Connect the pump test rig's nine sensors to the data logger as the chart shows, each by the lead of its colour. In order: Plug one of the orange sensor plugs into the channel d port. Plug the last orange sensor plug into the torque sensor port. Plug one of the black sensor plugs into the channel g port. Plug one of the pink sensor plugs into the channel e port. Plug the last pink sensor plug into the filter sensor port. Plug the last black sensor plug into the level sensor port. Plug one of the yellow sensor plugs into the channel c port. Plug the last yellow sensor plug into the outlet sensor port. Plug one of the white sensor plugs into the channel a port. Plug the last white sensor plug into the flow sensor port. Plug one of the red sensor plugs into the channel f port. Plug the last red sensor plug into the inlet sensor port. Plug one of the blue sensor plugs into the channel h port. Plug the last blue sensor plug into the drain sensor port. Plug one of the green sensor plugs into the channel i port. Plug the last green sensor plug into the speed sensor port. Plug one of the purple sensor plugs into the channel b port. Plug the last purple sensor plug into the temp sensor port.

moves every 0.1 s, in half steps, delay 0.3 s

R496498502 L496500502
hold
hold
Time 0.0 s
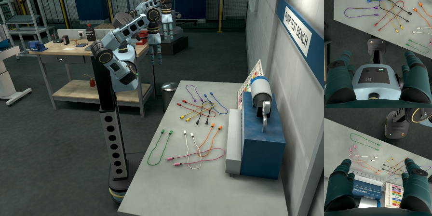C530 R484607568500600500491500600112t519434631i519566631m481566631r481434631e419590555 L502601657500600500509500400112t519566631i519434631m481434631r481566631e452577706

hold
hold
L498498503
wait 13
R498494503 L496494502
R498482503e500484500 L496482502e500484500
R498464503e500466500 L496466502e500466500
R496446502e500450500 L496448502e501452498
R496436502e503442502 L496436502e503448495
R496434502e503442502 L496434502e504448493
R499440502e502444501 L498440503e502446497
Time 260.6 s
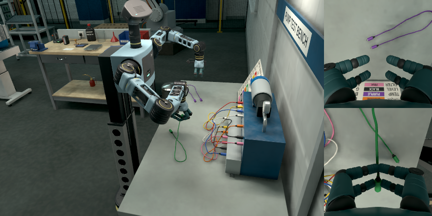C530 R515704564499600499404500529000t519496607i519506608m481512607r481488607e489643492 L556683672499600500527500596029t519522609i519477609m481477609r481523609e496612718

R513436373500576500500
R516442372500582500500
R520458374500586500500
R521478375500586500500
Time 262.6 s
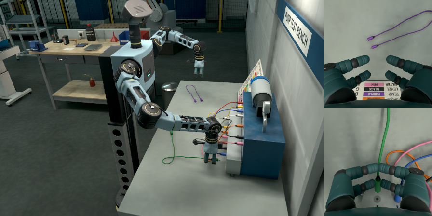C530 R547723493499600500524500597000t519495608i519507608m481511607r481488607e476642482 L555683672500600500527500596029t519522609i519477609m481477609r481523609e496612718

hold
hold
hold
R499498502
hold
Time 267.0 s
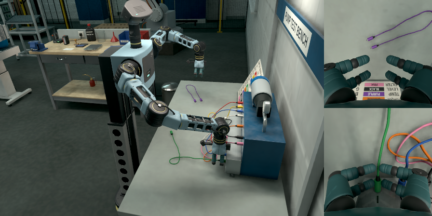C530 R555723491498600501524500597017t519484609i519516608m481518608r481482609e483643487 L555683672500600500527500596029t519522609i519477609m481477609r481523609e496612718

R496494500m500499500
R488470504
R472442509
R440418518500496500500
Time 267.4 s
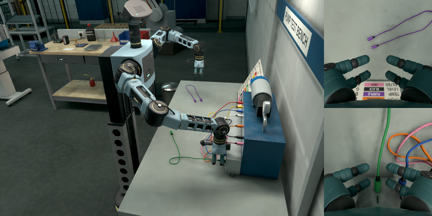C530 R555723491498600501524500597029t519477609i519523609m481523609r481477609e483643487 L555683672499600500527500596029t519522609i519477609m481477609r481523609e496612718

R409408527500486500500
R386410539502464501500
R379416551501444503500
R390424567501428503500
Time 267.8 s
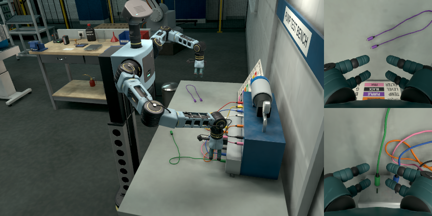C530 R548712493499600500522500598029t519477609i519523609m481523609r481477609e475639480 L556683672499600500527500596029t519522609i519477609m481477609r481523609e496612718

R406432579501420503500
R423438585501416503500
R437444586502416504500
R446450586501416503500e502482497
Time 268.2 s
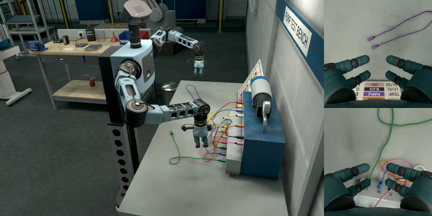C530 R530698502500600499487501599029t519477609i519523609m481522609r481477609e461632473 L555683672500600500527500596029t519522609i519477609m481477609r481523609e496612718

R450458587501416503500e513490501
R451472589501416503500e521496503
R453484593501414503500
R456500597501416503500
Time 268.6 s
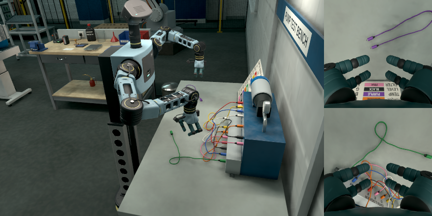C530 R521690516500600499443501582029t519477609i519523609m481522609r481477609e459629472 L555683672499600500527500596029t519522609i519477609m481477609r481523609e496612718

R459514599501416503500
R463532601502416501500
R466546603502416501500
R467560606502418501500
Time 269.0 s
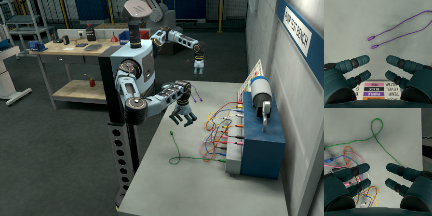C530 R514689532500600498412501547029t519477609i519523609m481522609r481477609e465631474 L555683672500600500527500596029t519522609i519477609m481477609r481523609e496612718

R465574605502420501500
R458592596503428499500
R456606581503442499500
R457600556503462499500
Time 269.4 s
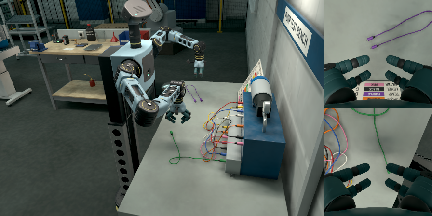C530 R508698549499600498400499501029t519477609i519523609m481522609r481477609e476639481 L555683672500600500527500596029t519522609i519477609m481477609r481523609e496612718

R464584532
R477552512501494498500
hold
hold
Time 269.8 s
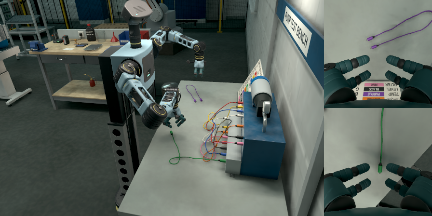C530 R502714560499600499403499475029t519478609i519523609m481522609r481477609e481648488 L555683672500600500527500596029t519522609i519477609m481477609r481523609e496612718

hold
R498500499
hold
hold
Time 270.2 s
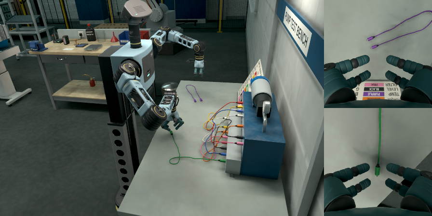C530 R501717560500600499403500474029t519478609i519523609m481522609r481477609e480650489 L555683672499600500527500596029t519522609i519477609m481477609r481523609e496612718

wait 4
R498526496500510500500t500501500i500499500r500501500
R498550496500520500500t500505497i500494497m500494497r500506497
R496568495500520500500t500503500i500496500m500497500r500504500
R497568498t500505497i500492496m500492496r500508496
R497554498501506498500t500499501i500500501m500501501r500500501
R498538499t500500501m500501501r500499501
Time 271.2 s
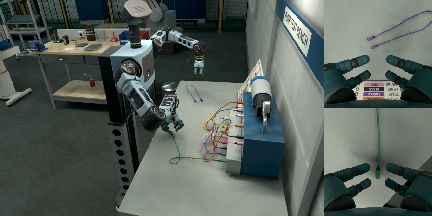C530 R501724560499600499402499482022t519481608i519519608m481519608r481481608e479652490 L555683672500600500527500596029t519522609i519477609m481477609r481523609e496612718

R497520498
Rt500500501
Rm500500501
hold
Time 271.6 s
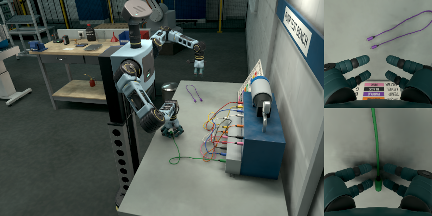C530 R501731560500600499401500485021t519481609i519518608m481519608r481482608e478655491 L555683672500600500527500596029t519522609i519477609m481477609r481523609e496612718

Rr500499501
hold
Rt500505501i500495501m500496501r500504501
hold
Rt500505500i500495500m500496500r500504500
Rt500505500i500495500m500495500r500505500
Rt500505500i500495500m500495500r500505500
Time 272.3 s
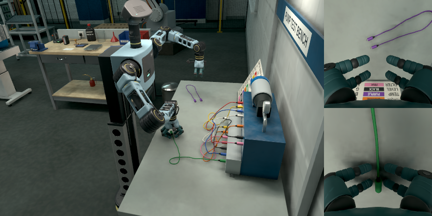C530 R501731560500600499401500485018t519484609i519517609m481517609r481483609e478655491 L555683672500600500527500596029t519522609i519477609m481477609r481523609e496612718

R498502499t500505500i500495500m500500501r500500501
Rt500505500i500495500
Rt500505500i500495500
Rt500505500i500495500m500501500r500499500
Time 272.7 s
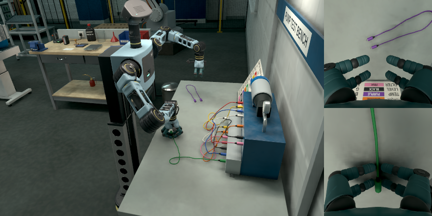C530 R501731560500600499401500485005t519490609i519511609m481513609r481486609e477655491 L555683672500600500527500596029t519522609i519477609m481477609r481523609e496612718

Rt500502500i500497500
Rt500505495i500491493m500491494r500509494
Rt500510490i500484485m500483487r500517487
Rt500514486i500479479m500478481r500522481
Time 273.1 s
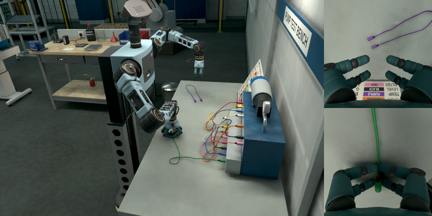C530 R501731560500600499401500485000t519494610i519509610m481515609r481485609e478655491 L555683672500600500527500596029t519522609i519477609m481477609r481523609e496612718

Rt500513488m500480482r500520482
R498488499i500482482r500519483
R499466497
R509430493
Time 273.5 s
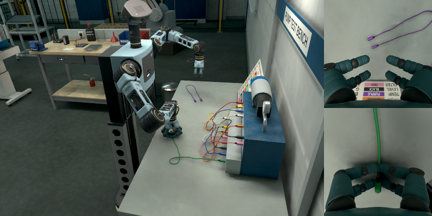C530 R501731560500600499401500485000t519495607i519506608m481512608r481488607e478655491 L555683672499600500527500596029t519522609i519477609m481477609r481523609e496612718

R521392485m500481483
R534372478
R539374474
R534402478
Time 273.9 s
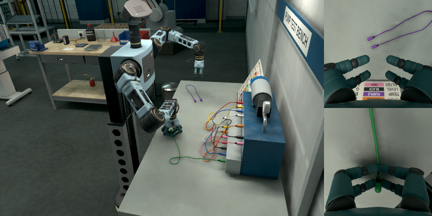C530 R501725560500600499401500485000t519495607i519506608m481512607r481488607e478652489 L555683672499600500527500596029t519522609i519477609m481477609r481523609e496612718

R521440485
hold
hold
R498498499
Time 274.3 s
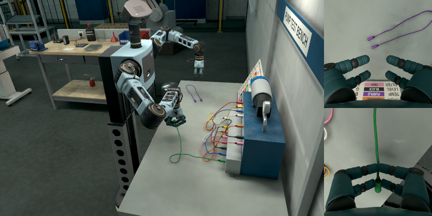C530 R508706556501600499401500485000t519495607i519506608m481512608r481488607e480644485 L555683672499600500527500596029t519522609i519477609m481477609r481523609e496612718

hold
B501500500
B508500500
B521500500
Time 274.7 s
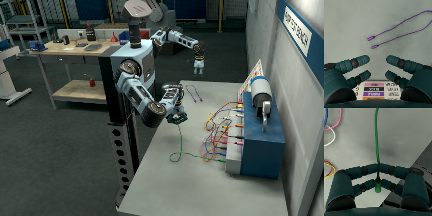C530 R508704556500600499401500485000t519495607i519506608m481512608r481488607e480643485 L555683672500600500527500596029t519522609i519477609m481477609r481523609e496612718

B531500500
B532500500
B524500500
hold
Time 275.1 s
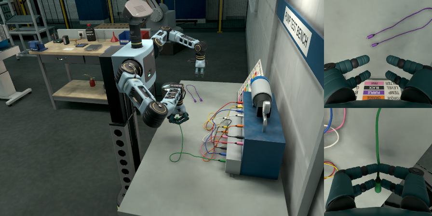C530 R514704554501600499401500485000t519495607i519506608m481512608r481488607e487643483 L561682671500600500527500596029t519522609i519477609m481477609r481523609e503612716

hold
hold
hold
R507502497
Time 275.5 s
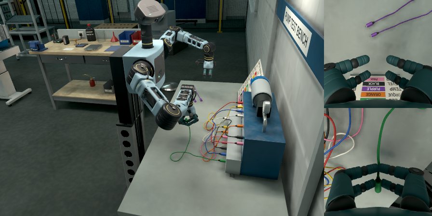C530 R522704552500600499401500485000t519495607i519506608m481512608r481488607e493643482 L569683669499600500527500596029t519522609i519477609m481477609r481523609e508611715

hold
hold
hold
hold
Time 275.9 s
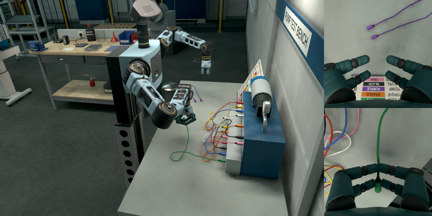C530 R521704552500600499401500485000t519495607i519506608m481512608r481488607e493643482 L568683669499600500527500596029t519522609i519477609m481477609r481523609e509612714

hold
hold
hold
hold
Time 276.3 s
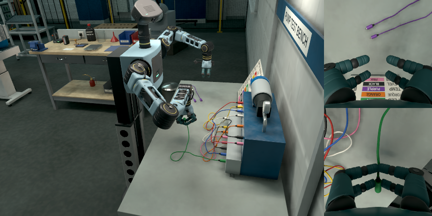C530 R521704552500600499401500485000t519495607i519506608m481512608r481488607e493643482 L568683669500600500527500596029t519522609i519477609m481477609r481523609e509612715

hold
R506486494500514500500
R517476487500530500500
R532462482500550500500
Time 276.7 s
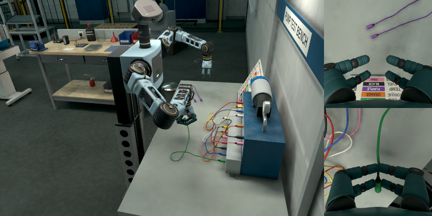C530 R521704552500600499401500485000t519495607i519506608m481512608r481488607e493643482 L568683669499600500527500596029t519522609i519477609m481477609r481523609e509612714

R538458479500564500500
R541456478500574500500
R538458479500580500500
R537460480500582500500
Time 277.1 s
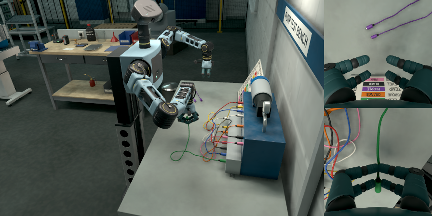C530 R525699550500600499400500507000t519495607i519506608m481512608r481488607e493642481 L568683669500600500527500596029t519522609i519477609m481477609r481523609e509612714

R536464482500582500500
R539468486501582498500
R540470487501582498500
R542474488501582498500
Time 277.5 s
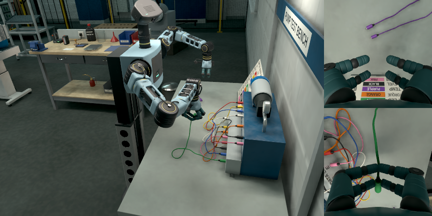C530 R532693547499600500414499551000t519495607i519506608m481512608r481488607e494641481 L568683669500600500527500596029t519522609i519477609m481477609r481523609e509612715

R545478487500582500500
R548486487498582499500
R552492487498582499500
R559500487498582499500
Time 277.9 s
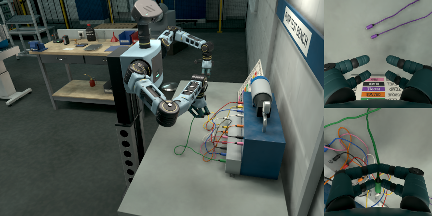C530 R540688545499600500446499584000t519495607i519506608m481512608r481488607e496641483 L568683669500600500527500596029t519522609i519477609m481477609r481523609e509612715

R565506485501580498500
R575512484501580498500
R586514482499576497500e534500530
R603520473499554497500
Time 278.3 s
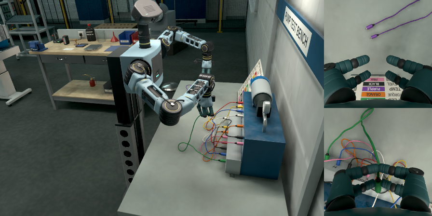C530 R549688543499600500490500600000t519495607i519506608m481512608r481488607e500642486 L568683669500600500527500596029t519522609i519477609m481477609r481523609e509612715

R617522465i500482482
R609522465499510497500
R587518471
R552510483
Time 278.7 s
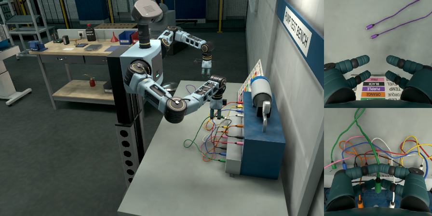C530 R565691540499600500525500597000t519495607i519506608m481512608r481488607e506642492 L568683669500600500527500596029t519522609i519477609m481477609r481523609e509612714

hold
R505500496
hold
hold
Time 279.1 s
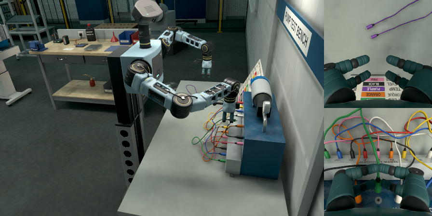C530 R577693537499600500526500597000t519495607i519506608m481512608r481488607e511641498 L568683669499600500527500596029t519522609i519477609m481477609r481523609e509612715

hold
hold
R510498495
R521498492
R527498490
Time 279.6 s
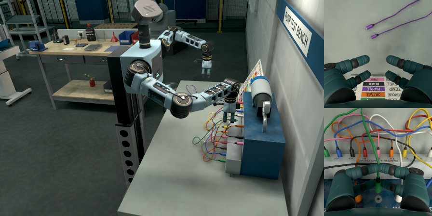C530 R577693536500600500525500597000t519495607i519506608m481512608r481488607e511641498 L568683669499600500527500596029t519522609i519477609m481477609r481523609e509612715

R525498494501500498500
R520498493
R519496492
R517498491
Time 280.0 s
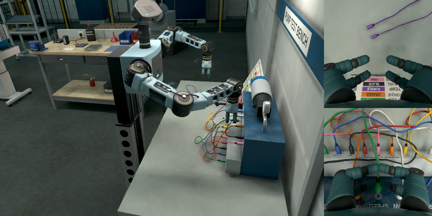C530 R581693535500600500526500597000t519495607i519506608m481512608r481488607e513640500 L568683669500600500527500596029t519522609i519477609m481477609r481523609e509612715

R520498491
R522498490
R525500489
R522500490
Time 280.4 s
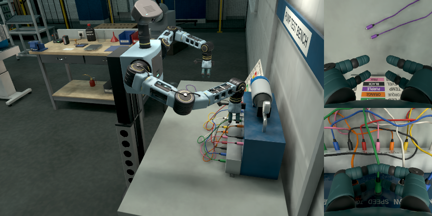C530 R584693535500600500525500597000t519495607i519506608m481512608r481488607e515639502 L568683669500600500527500596029t519522609i519477609m481477609r481523609e509612715

hold
R503498495
R495498497
R494498499
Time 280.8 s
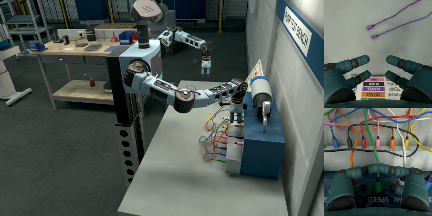C530 R586693534501600500525500597000t519495607i519506608m481512608r481488607e516639504 L567683669500600500527500596029t519522609i519477609m481477609r481523609e509613714

Rr500519483
hold
hold
hold
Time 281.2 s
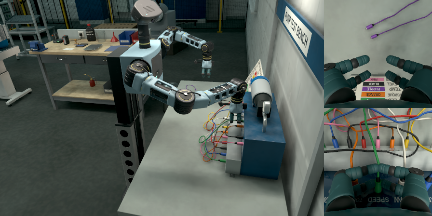C530 R586693534501600500525500597000t519495607i519506608m481512608r481488607e515639503 L568683669499600500527500596029t519522609i519477609m481477609r481523609e509613714

hold
Rt500509492i500484485m500483485r500517486 L478514498500504500500
R494494499t500499497i500496494m500492493r500507494 L458532500500512500500
R486474501t500487501i500511500m500505500r500494500 L442544503500534500500
R468452506t500486502i500517502m500510502r500489502 L439548505500556500500
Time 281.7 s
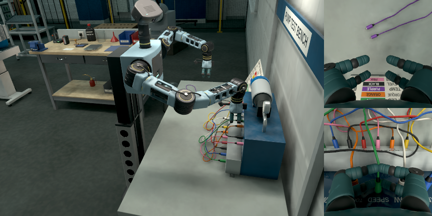C530 R585693534501600500525500597000t519495607i519506608m481512608r481488607e515639502 L568683669500600500527500596029t519522609i519477609m481477609r481523609e508612715

R431442517t500483502i500518502m500511501r500489501 L442546507500572500500
R396450526t500490501i500511501m500508501e458500442 L446544508500580500500
R365468526t500496500i500504500r500497500e442508433 L454544507500582500500
R349482514501500503500m500501500 L461544507500582500500
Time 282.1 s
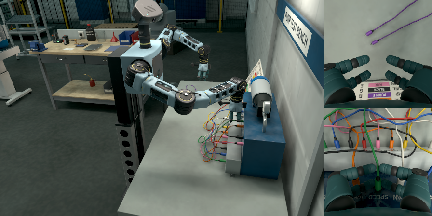C530 R584690535500600500525500597011t519486608i519513608m481515608r481484608e514638501 L561689669500600500541500591029t519522609i519477609m481477609r481523609e505608715

R347492483 L462548505500582500500
R352494448 L465552504501580498500
R365498414501502505500 L464564502501576498500
R379498390 L467576501503568499500
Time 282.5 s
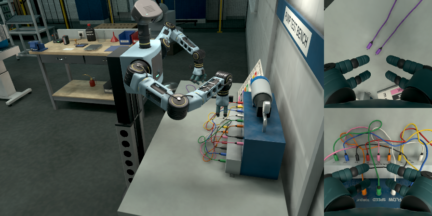C530 R562683538502600500526500597030t519477609i519523609m481523609r481477609e502640487 L553698671500600500581500559029t519522609i519477609m481477609r481523609e503605715

R389500377 L472580500502546501500
R395500372 L481576500
R399500374 L489552498
R404498380
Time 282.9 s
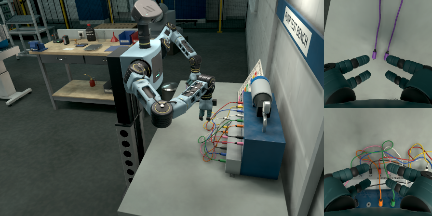C530 R541683525502600501526499596030t519477609i519523609m481523609r481477609e480636473 L548709671500600501598500520029t519522609i519477609m481477609r481523609e506609715

R419498398 L496508500499500497500
R436498420
R460500450
R479500476
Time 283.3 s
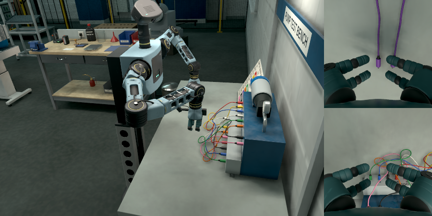C530 R526683504501600501526499596030t519477609i519523609m481523609r481477609e456625467 L546717671499600501599500514029t519522609i519477609m481477609r481523609e508613715

hold
hold
hold
hold
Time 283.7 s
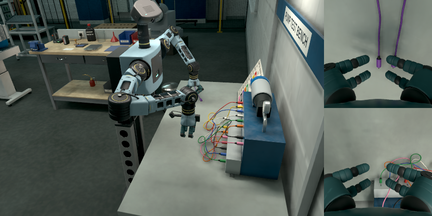C530 R520683496500600501526499596030t519477609i519523609m481523609r481477609e449620467 L546718671500600501599500514029t519522609i519477609m481477609r481523609e508613715

hold
hold
L500500500
L501500503
hold
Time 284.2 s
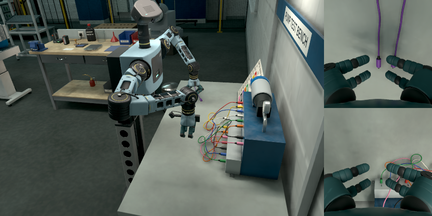C530 R520683496500600501526500596030t519477609i519523609m481523609r481477609e449620467 L546717671500600501599500514029t519522609i519477609m481477609r481523609e508613715

hold
hold
hold
L500524500t500498499i500503499m500502499r500498499
L501548498t500493496i500510494m500510494r500490494
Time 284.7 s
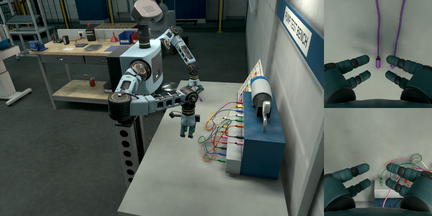C530 R520683496500600501526500596030t519477609i519523609m481523609r481477609e449620467 L546718672500600501599500514029t519522609i519477609m481477609r481523609e508613715

L501568498502500501500t500498499i500504499m500504499r500496499
L500568500t500493496i500511494m500511494r500489494
L500554500t500499500i500501501m500501501r500499501
L497536501t500495498i500507497m500507497r500493497
L497518501t500503502i500494504m500495504r500505504
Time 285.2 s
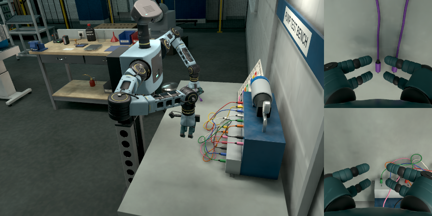C530 R520683496500600501526500596030t519477609i519523609m481523609r481477609e449620467 L546725671500600501599500514019t519518607i519483606m481483606r481517606e511620714

Lr500505504
Lm500493505r500507505
Lt500501501i500497502
hold
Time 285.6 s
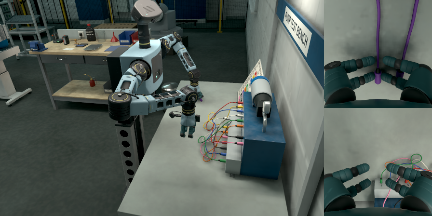C530 R520683496500600501526500596030t519477609i519523609m481523609r481477609e449620467 L546731671500600501599500514015t519517607i519486606m481486606r481514606e512623713

hold
Lt500495500i500505500m500504501r500496501
hold
Lt500495500
Lt500495500i500505500m500505500r500495500
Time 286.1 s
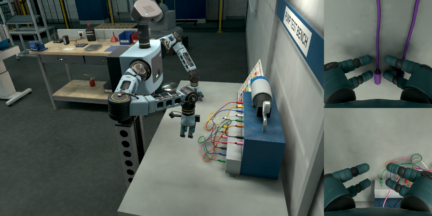C530 R520683496500600501526500596030t519477609i519523609m481523609r481477609e449620467 L546731671500600501599500514021t519519609i519481609m481482608r481518608e512623713

Lt500495500i500505500m500500501r500500501
Lt500495500
L497502501500500500500t500495500i500505500m500499500r500501500
Lt500495500i500505500
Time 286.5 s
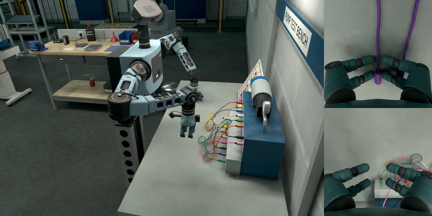C530 R520683496500600501526500596030t519477609i519523609m481523609r481477609e449620467 L546731671500600501599500514009t519512609i519487609m481486609r481514609e512623713

Lt500495500
Lt500495500i500505500
Lt500497498i500505497m500505498r500495498
Lt500492493i500513489m500514491r500486491
